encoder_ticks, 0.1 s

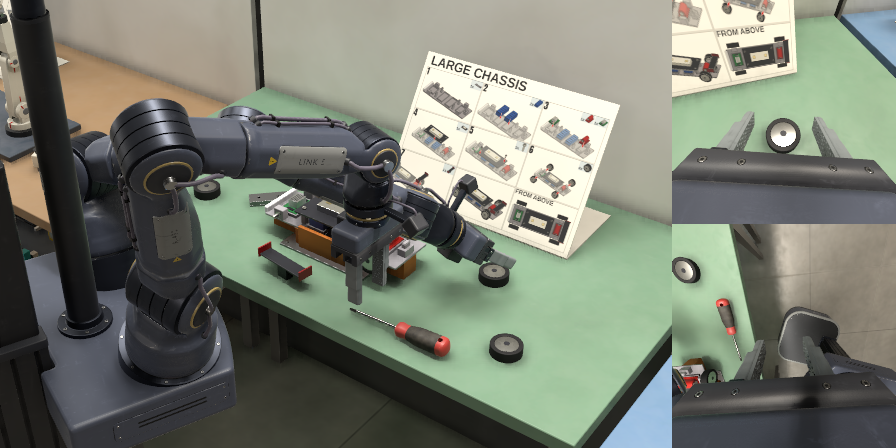R joints -27 -9 -34 115 -26 72 71, 311 -331 217, 0 0 -100, -93 -36 0, 48. L joints -56 86 -41 54 -30 25 76, 671 -183 66, 80 1 -60, 0 -100 -1, 76. Torso joints 530. Base. Camera -327 -1349 1101, 42 73 -54, 86 -51 -1
1739,1944,1666,3356,1748,2871,2853,48,1405,3031,1584,2668,1704,2334,2915,76,530,0,0,2048

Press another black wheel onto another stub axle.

1739,1944,1666,3356,1749,2871,2853,48,1405,3043,1577,2671,1704,2319,2927,76,530,0,0,2048
